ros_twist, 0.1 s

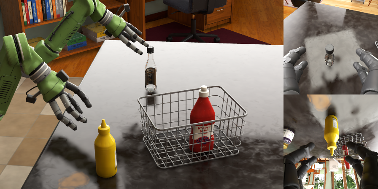R 576 -153 203, 61 5 -79, -9 100 0, 70, tips 19 -43 147, 18 43 147, -18 43 146, -18 -42 146. L 667 405 212, 71 26 -65, 33 -94 0, 112, tips 18 64 147, 18 -64 147, -18 -64 147, -18 64 147. Camera 913 -1284 865, -13 88 -46, 99 13 -2

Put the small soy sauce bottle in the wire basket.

right_twist: {linear: {x: 0.000, y: 0.000, z: 0.000}, angular: {x: 0.00, y: 0.00, z: 0.00}}
right_gripper: {position: 0.070}
right_thumb: {thumb_x: 0.000, thumb_y: 0.000, thumb_z: 0.000}
right_index: {index_x: 0.000, index_y: 0.000, index_z: 0.000}
right_middle: {middle_x: 0.000, middle_y: 0.000, middle_z: 0.000}
right_ring: {ring_x: 0.000, ring_y: 0.000, ring_z: 0.000}
left_twist: {linear: {x: 0.067, y: 0.024, z: -0.159}, angular: {x: 0.00, y: 0.00, z: 0.00}}
left_gripper: {position: 0.098}
left_thumb: {thumb_x: 0.000, thumb_y: -0.050, thumb_z: 0.000}
left_index: {index_x: 0.000, index_y: 0.060, index_z: 0.000}
left_middle: {middle_x: 0.000, middle_y: 0.060, middle_z: 0.000}
left_ring: {ring_x: 0.000, ring_y: -0.060, ring_z: 0.000}
